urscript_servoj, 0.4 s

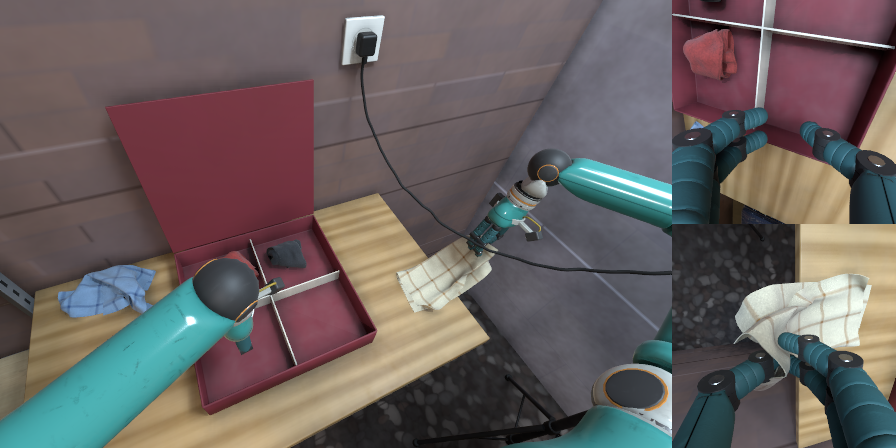R joints 69 110 -35 108 119 -79 -62, 451 -384 850, 2 24 -97, 8 97 24, 0, tips 0 -6 146, 12 3 147, -12 4 148. L joints 128 76 -77 117 90 -85 71, 530 179 891, 31 0 -95, -95 -1 -31, 28, tips 0 23 145, 12 -22 147, -12 -22 147. Torso joints 310. Base. Camera 252 191 1447, 53 -39 -75, -51 -85 8
servoj([1.2013, 1.9226, -0.6087, 1.8834, 2.0722, -1.3754, -1.0840]) # right
rq_move(255) # right
set_thumb([0.000, -0.006, 0.146]) # right
set_index([0.012, 0.003, 0.147]) # right
set_middle([-0.012, 0.004, 0.148]) # right
servoj([2.2300, 1.3339, -1.3508, 2.0493, 1.5683, -1.4770, 1.2406]) # left
rq_move(198) # left
set_thumb([0.000, 0.023, 0.145]) # left
set_index([0.012, -0.022, 0.147]) # left
set_middle([-0.012, -0.022, 0.147]) # left
set_torso([0.310])
set_base([0.000, 0.000, 0.0000])

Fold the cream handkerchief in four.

servoj([1.1988, 1.9280, -0.6102, 1.8920, 2.0730, -1.3678, -1.0816]) # right
rq_move(254) # right
set_thumb([0.000, 0.007, 0.140]) # right
set_index([0.012, -0.008, 0.142]) # right
set_middle([-0.012, -0.009, 0.142]) # right
servoj([2.2316, 1.3312, -1.3521, 2.0494, 1.5678, -1.4791, 1.2434]) # left
set_base([0.000, 0.000, 0.0001])
